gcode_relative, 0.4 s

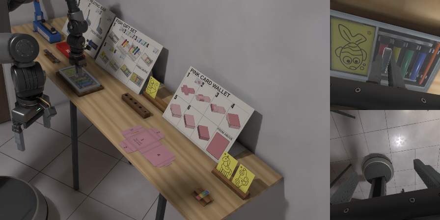R 578 -257 432, 0 0 -100, 0 -100 0, 110. L 167 602 53, 3 7 -100, 89 -46 -1, 13. Base. Camera 1199 -946 1226, -25 76 -60, 91 39 11

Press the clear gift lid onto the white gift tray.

T2 G91 G1 X-0.2 Y-0.4 Z-0.6 A0.0 B0.0 C0.0 S36.6
